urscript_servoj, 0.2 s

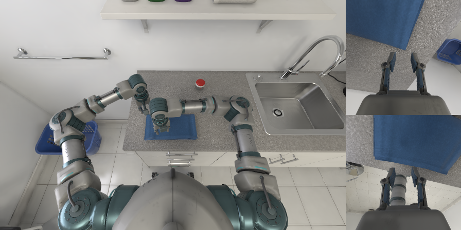R joints 87 10 -83 110 86 -97 81, 357 55 1015, 3 1 -100, 31 -95 0, 40. L joints 82 38 -78 101 83 -97 -102, 494 154 993, 1 -1 -100, -28 96 -1, 39. Torso joints 389. Base. Head 0 60. Camera 69 1 1676, 50 0 -87, 0 -100 0
servoj([1.5182, 0.1751, -1.4442, 1.9190, 1.5046, -1.6996, 1.4180]) # right
rq_move(148) # right
servoj([1.4325, 0.6555, -1.3619, 1.7558, 1.4566, -1.6914, -1.7796]) # left
rq_move(153) # left
set_torso([0.389])
set_base([0.000, 0.000, 0.0000])
set_head([-0.0013, 1.0474])

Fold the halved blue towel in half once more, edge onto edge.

servoj([1.4938, 0.0314, -1.4733, 1.7724, 1.4635, -1.6733, 1.5502]) # right
servoj([1.4143, 0.6461, -1.3801, 1.7456, 1.4367, -1.6661, -1.9036]) # left
set_base([0.000, 0.000, -0.0001])
set_head([-0.0013, 1.0459])
